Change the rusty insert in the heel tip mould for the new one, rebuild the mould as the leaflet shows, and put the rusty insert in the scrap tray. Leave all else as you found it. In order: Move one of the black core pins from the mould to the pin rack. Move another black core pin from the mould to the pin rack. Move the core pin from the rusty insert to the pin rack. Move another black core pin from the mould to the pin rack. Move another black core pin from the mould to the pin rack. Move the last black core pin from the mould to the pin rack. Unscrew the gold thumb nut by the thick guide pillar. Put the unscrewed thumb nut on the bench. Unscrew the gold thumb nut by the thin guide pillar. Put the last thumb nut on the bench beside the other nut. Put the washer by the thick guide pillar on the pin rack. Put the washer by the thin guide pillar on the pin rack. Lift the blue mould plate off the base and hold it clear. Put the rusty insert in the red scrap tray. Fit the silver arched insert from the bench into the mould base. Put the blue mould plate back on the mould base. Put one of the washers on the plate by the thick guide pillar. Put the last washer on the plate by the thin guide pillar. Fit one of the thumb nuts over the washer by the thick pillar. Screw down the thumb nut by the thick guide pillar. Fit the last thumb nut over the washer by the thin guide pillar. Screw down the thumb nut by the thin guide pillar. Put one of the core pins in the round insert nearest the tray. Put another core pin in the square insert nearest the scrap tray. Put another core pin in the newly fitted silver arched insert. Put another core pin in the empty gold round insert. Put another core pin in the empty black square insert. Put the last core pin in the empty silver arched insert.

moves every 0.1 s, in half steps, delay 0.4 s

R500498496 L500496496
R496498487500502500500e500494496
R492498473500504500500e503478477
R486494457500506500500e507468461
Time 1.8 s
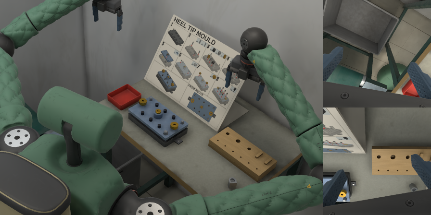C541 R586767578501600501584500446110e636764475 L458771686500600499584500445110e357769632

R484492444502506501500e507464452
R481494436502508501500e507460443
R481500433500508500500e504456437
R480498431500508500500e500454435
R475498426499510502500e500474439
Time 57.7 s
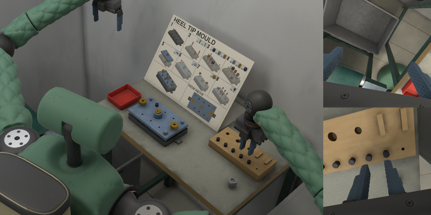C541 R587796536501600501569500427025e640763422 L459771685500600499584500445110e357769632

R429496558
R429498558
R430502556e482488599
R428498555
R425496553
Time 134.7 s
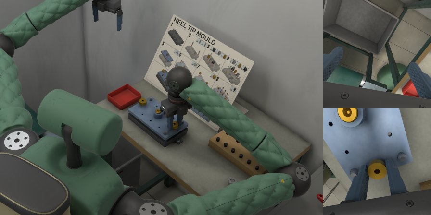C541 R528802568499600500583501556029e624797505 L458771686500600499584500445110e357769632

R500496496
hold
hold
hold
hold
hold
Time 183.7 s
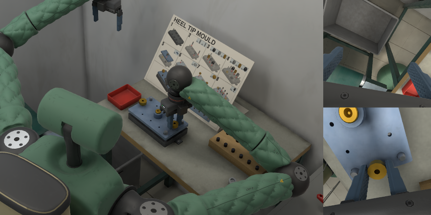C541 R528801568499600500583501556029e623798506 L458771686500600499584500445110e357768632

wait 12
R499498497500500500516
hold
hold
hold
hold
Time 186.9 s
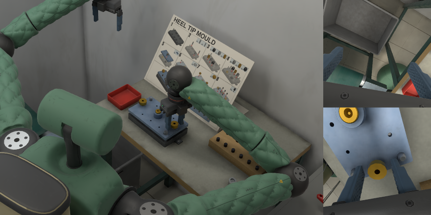C541 R528802568499600499583501556041e623798506 L458771686500600499584500445110e357769632

R501498498
R499498497500500500496
hold
R499496497500500500496
hold
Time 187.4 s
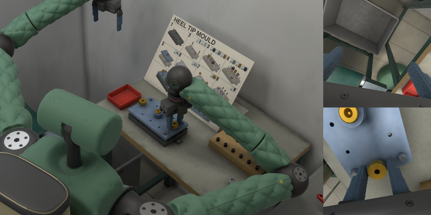C541 R528802568499600500583501556033e623799506 L458771686500600499584500445110e357769632

R501498498500500500496
hold
R500496496500500500505
hold
hold
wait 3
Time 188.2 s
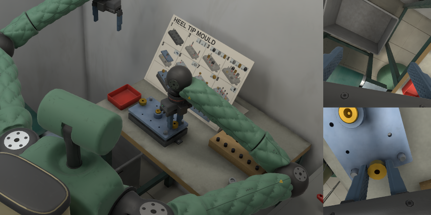C541 R528802568499600499583501556029e623798506 L458771686500600499584500445110e357769632

hold
hold
hold
R501498498
hold
hold
hold
R501498498500500500516
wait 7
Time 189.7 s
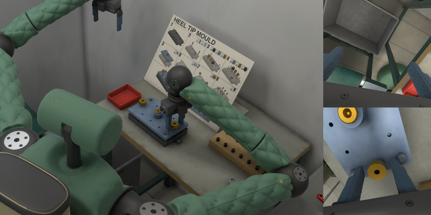C541 R528802568499600499583501556045e623799506 L458771686500600499584500445110e357769632

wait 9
R500498496500510500500
R500498496500534500500
R499496497500554500500
R499496497501560498500
R501498498501562498500
R502498496500562500500
R502496496500562500500
R501496498500562500500
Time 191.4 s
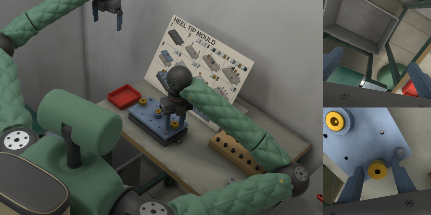C541 R528802568499600500597501526045e623797506 L458771686500600499584500445110e357769632

R499498497500562500500
R499498497500564500500
R501498498501564498500
R501496498501564498500
R501496498500562500500
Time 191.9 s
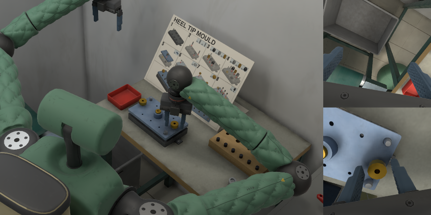C541 R528802568500600500595500468045e624795505 L458771686500600499584500445110e357769632

R501498498500562500500
R501498498500562500500
R499498497500562500500
R499498497500564500500
R500496496501562498500
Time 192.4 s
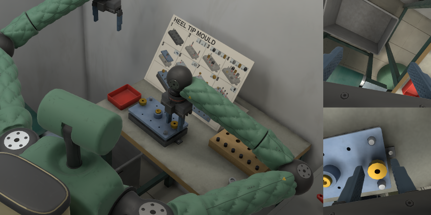C541 R528802569500600499562499421045e625793504 L458771686500600499584500445110e357769632

R500496496501562498500
R499496497500562500500
R499498497500562500500
R501498498500564500500
R501498498500562500500
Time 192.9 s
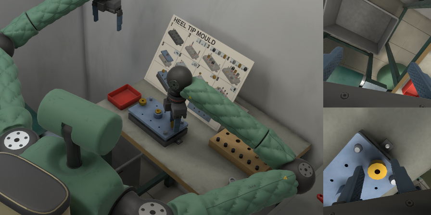C541 R528802568501600499508499400045e626790503 L458771686500600499584500445110e357769632

R501498498500562500500
R502496496501562498500
R500496496501562498500
R500496496500564500500
R499498497500554500500
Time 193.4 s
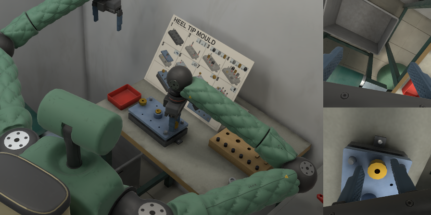C541 R528802569500600498452499412045e626788502 L458771686500600499584500445110e357769632

R501498498500530500500
hold
hold
R499498497
hold
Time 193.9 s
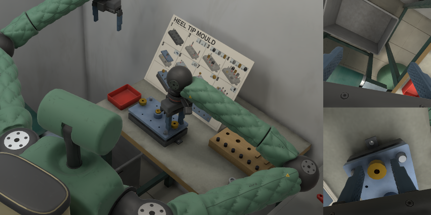C541 R528802568500600498417499444045e627785502 L458771686500600499584500445110e357769632

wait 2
R499498497500500500496
hold
R501496498
R501496498500500500496
hold
R499498497500500500496
hold
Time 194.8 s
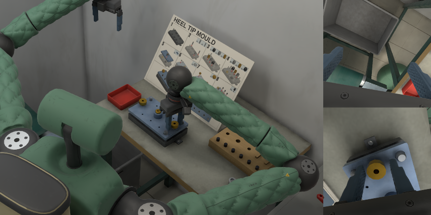C541 R528802568500600498417499444041e627785502 L458771686500600499584500445110e357769632

R502498496502500501496
hold
R502498496500500500496
R499498497
R499498497500500500496
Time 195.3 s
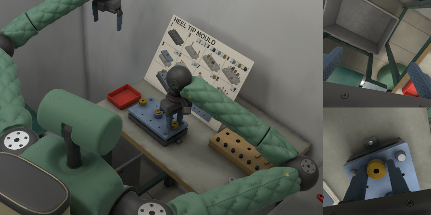C541 R528802568500600498417499444030e627785502 L458771686500600499584500445110e357769632

hold
R501498498500500500505
hold
hold
hold
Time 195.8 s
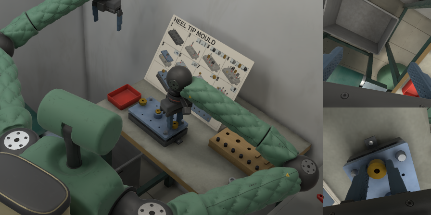C541 R528802568500600498417499444029e627785502 L458771686500600499584500445110e357769632

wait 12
R500498496500496500500
R500498496500484500500
R499498497500474500500
R499498497500470500500
R499498497502468501500
R502498496502468501500
R502496496499468502500
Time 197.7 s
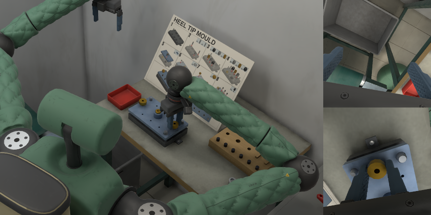C541 R528802568501600498422499438029e627785502 L458771686500600499584500445110e357769632

R501496498499470502500
R499498497500470500500
R499498497500470500500
R500498496500468500500
R502496496502468501500
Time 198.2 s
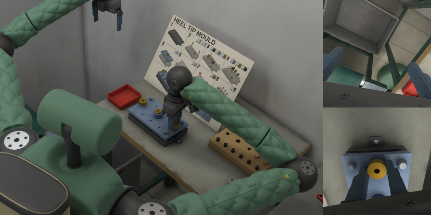C541 R528802568500600498446499416029e626788502 L458771686500600499584500445110e357769632

R501496498502468501500
R499498497500470500500
R499498497500470500500
R499498497500468500500
R502498496500468500500
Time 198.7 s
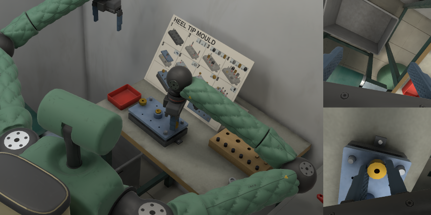C541 R528802568500600499472499404029e626789503 L458771686500600499584500445110e357769632

R502496496500470500500
R501496498500474500500
hold
hold
R499498497502500501500
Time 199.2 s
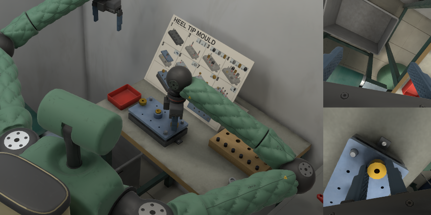C541 R528802568501600499501499400029e625791503 L458771686500600499584500445110e357769632

hold
hold
R502496496500490500500
R502496496500464500500
R500498496500440500500
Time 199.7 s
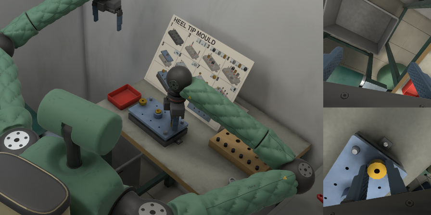C541 R528802568501600499507499400029e625791503 L458771686500600499584500445110e357769632

R499498497500432500500
R501498498499432502500
R502496496499432502500
R502496496502430501500
R501498498502430501500
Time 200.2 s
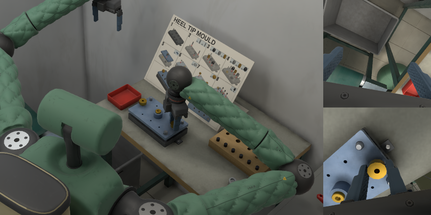C541 R528802568501600500537499407029e625792504 L458771686500600499584500445110e357769632

R501498498500432500500
R502498496500432500500
R502496496500432500500
R502496496500430500500
R501498498500430500500
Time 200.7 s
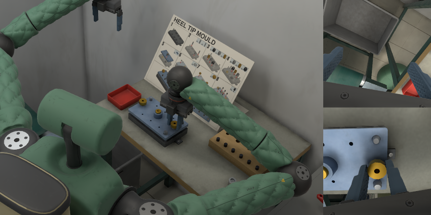C541 R528802568500600500588500453029e624796505 L458771686500600499584500445110e357769632

R501498498502430501500
R501496498501430503500
R501496498500444500500
R501498498500468500500
hold
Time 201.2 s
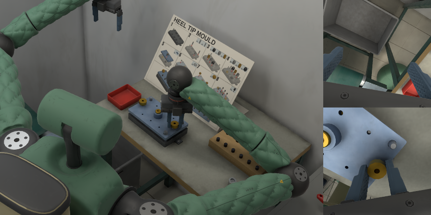C541 R528802568500600500600500509029e623798506 L458771686500600499584500445110e357769632

hold
R501498498500500500500
hold
R499496497e504492497
Re505482494
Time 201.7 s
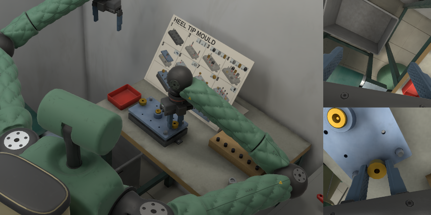C541 R528802568499600499591502541029e622800506 L458771686500600499584500445110e357769632

hold
R499494497e505486496
Re507484495
R501498498e496514503
hold
hold
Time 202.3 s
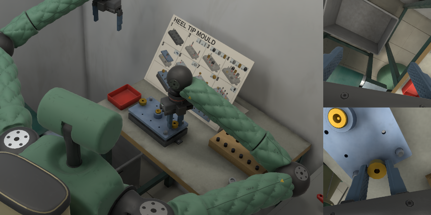C541 R528802568499600499591501541029e624796505 L458771686500600499584500445110e357768632

R499498497
hold
hold
hold
hold
hold
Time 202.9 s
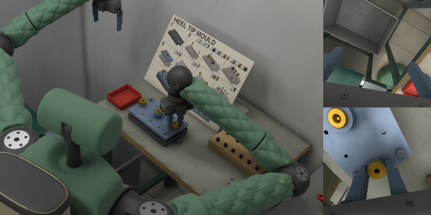C541 R528802568499600499591501541029e623797505 L458771686500600499584500445110e357768632

hold
hold
hold
hold
hold
hold
hold
hold
R501498498500500500516
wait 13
Re501498498
Re505490496
hold
R499496497e505488496
Re505482494
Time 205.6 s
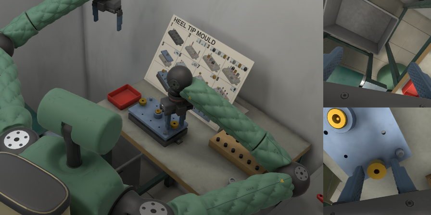C541 R528802568499600499591501541045e624797505 L458771686500600499584500445110e357768632

hold
Re502496496
Le513508505
hold
hold
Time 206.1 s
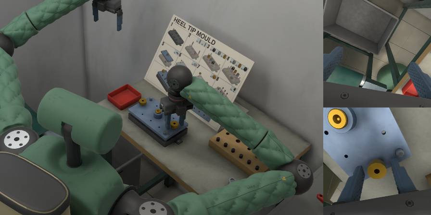C541 R528801568499600499591501541045e625792504 L458771686500600499584500445110e357768632

hold
hold
R498498495
hold
hold
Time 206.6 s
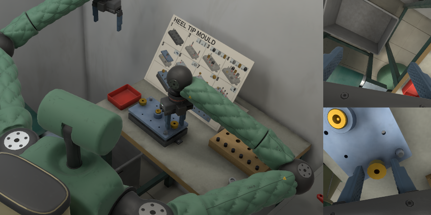C541 R528802568499600499591501541045e625792504 L458771686500600499584500445110e357768632

hold
R501498498500514500500
R501498498500538500500
R501496498500556500500
R501496498501562498500
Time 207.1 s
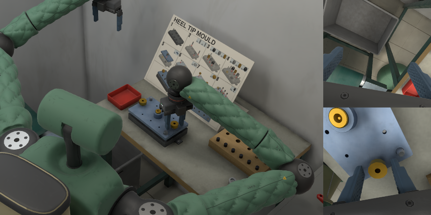C541 R528802568499600499591501541045e625792504 L458771686500600499584500445110e357768632

R501498498501562498500
R501498498500564500500
R502498496500562500500
R500498496500562500500
R499498497500564500500
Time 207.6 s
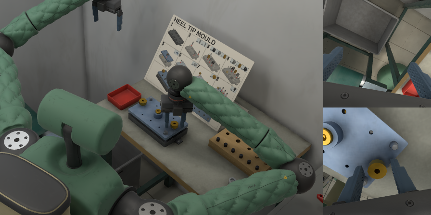C541 R528802568500600500600500495045e625790503 L458771686500600499584500445110e357768632

R501496498500562500500
R501496498501562498500
R501496498501562498500
R499498497500562500500
R502498496500562500500
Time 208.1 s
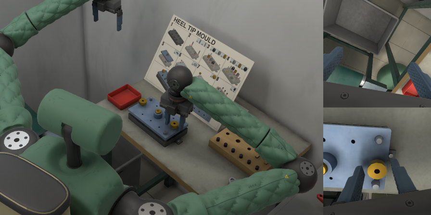C541 R528802568499600499584500446045e626788502 L458771686500600499584500445110e357768632

R502498496500562500500
R501496498500564500500
R499498497500562500500
R499498497501562498500
R499496497501562498500
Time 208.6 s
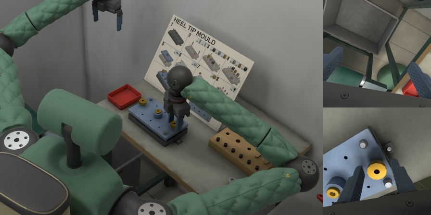C541 R528802568500600499535499406045e627785501 L458771686500600499584500445110e357768632

R500496500500564500500
R501498498500562500500
R501498498500562500500
R501498498501562498500
R501496498501564498500
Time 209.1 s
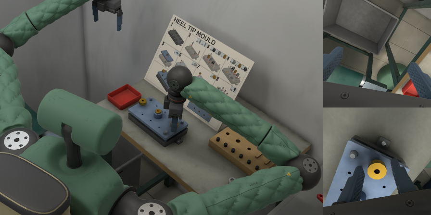C541 R528802569500600499477499403045e627782501 L458771686500600499584500445110e357768632

R499496497500562500500
R500498496500562500500
R500498496500562500500
R501498498500548500500
R501496498500524500500
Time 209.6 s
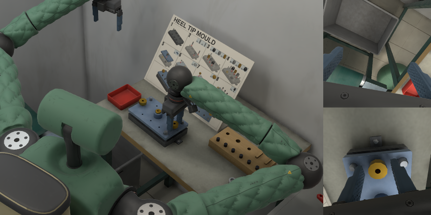C541 R529802569501600499432500427045e628780500 L458771686500600499584500445110e357768632

hold
hold
hold
hold
hold
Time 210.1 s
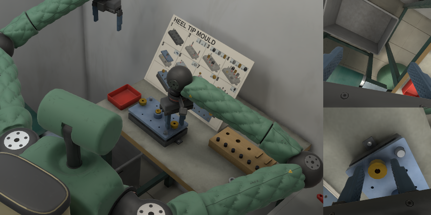C541 R529802568500600498409500459045e628778499 L458771686500600499584500445110e357768632

hold
R499498497500500500496
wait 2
R501498498500500500496
R502498496500500500496
R502498496500500500496
R499496497502500501496
R499496497502500501496
R501498498500500500496
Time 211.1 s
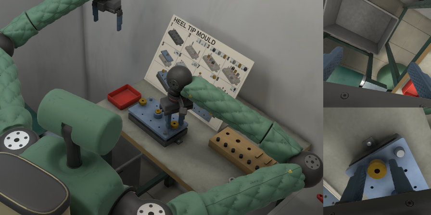C541 R529802568500600498409500459037e628778499 L458771686500600499584500445110e357768632

R501498498500500500496
R501498498500500500496
hold
R501498498500500500496
hold
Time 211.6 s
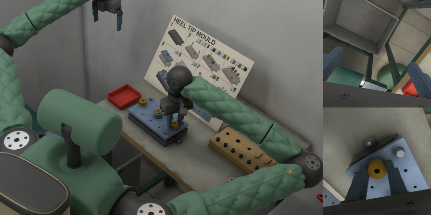C541 R529802568500600498409499459030e628778499 L458771686500600499584500445110e357768632

R499498497501500498505
hold
hold
hold
hold
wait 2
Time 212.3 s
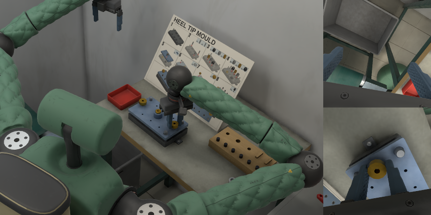C541 R529802568501600498409500459029e628778500 L458771686500600499584500445110e357768632

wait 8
R502498496500482500500
R502498496501450503500
R499498497501428503500
R499498497500420500500
R501498498500422500500
R501498498502420501500
R500498496501420503500
R500498496500420500500
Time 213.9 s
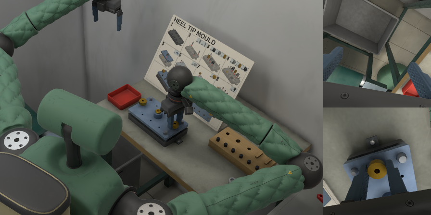C541 R528802568500600499432499427029e627781500 L458771686500600499584500445110e357768632

R501498498500420500500
R501498498500418500500
R502498496501420503500
R502498496501420503500
R502498496500422500500
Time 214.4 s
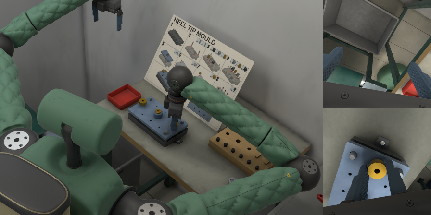C541 R528801568501600499499499400029e627785502 L458771686500600499584500445110e357768632

R501498498500418500500
R501496498500420500500
R501496498500420500500
R501498498502418501500
R501498498502418501500
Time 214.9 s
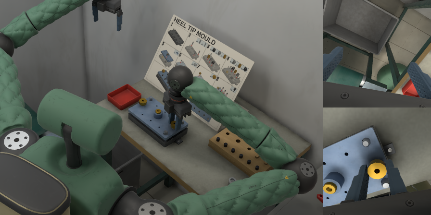C541 R528801568500600500567500426029e626790503 L458771686500600499584500445110e357768632

R499498497500420500500
R499496497500420500500
R499496497500420500500
R502498496502438501500
R500498496502468501500
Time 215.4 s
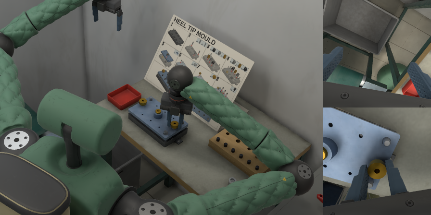C541 R528801568499600500599501484029e625793504 L458771686500600499584500445110e357768632

R500496496500492500500
hold
hold
hold
Re502496496
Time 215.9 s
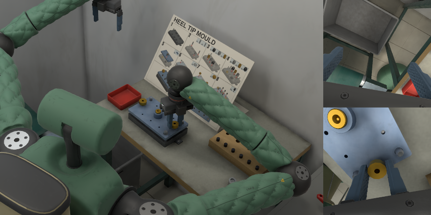C541 R528801568499600500591501541029e624796505 L458771686500600499584500445110e357768632

Re505486494
R500494496
Re505488496
R499498497e497508501
hold
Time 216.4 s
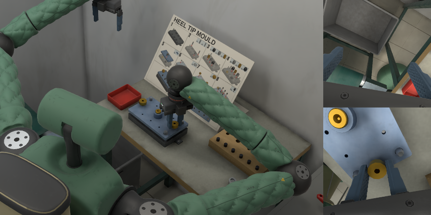C541 R528801568499600499591501541029e624794505 L458771686500600499584500445110e357768632

hold
hold
hold
hold
hold
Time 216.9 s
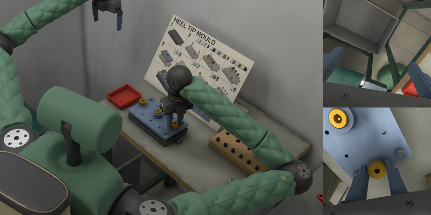C541 R528801568499600499591501541029e624793504 L458771686500600499584500445110e356767632

hold
hold
R500496496
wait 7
R501498498500500500516
hold
hold
hold
hold
hold
hold
